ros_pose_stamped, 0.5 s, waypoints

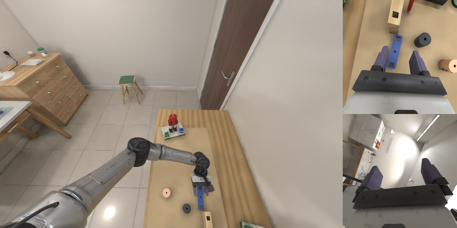R -157 -241 988, -85 49 -20, -41 -35 84, 94. L 352 -84 90, -64 -32 -70, -45 90 0, 52. Base. Head 25 51. Camera 229 32 833, 57 27 -78, 43 -90 0
right_pose: {position: {x: -0.1569, y: -0.2412, z: 0.9883}, orientation: {x: 0.551, y: -0.545, z: -0.611, w: 0.159}}
right_gripper: {position: 0.0940}
left_pose: {position: {x: 0.3519, y: -0.0841, z: 0.0903}, orientation: {x: 0.210, y: -0.897, z: 0.092, w: 0.379}}
left_gripper: {position: 0.0520}
base: {forward: 0.0000, left: 0.0000, turn_left: 0.000}
head: {pan: 0.441, tilt: 0.891}

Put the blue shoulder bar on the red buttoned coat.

right_pose: {position: {x: -0.1569, y: -0.2412, z: 0.9883}, orientation: {x: 0.550, y: -0.547, z: -0.611, w: 0.157}}
left_pose: {position: {x: 0.3373, y: -0.1026, z: 0.0828}, orientation: {x: 0.165, y: -0.909, z: 0.071, w: 0.376}}
left_gripper: {position: 0.0491}
base: {forward: -0.0003, left: -0.0001, turn_left: 0.000}
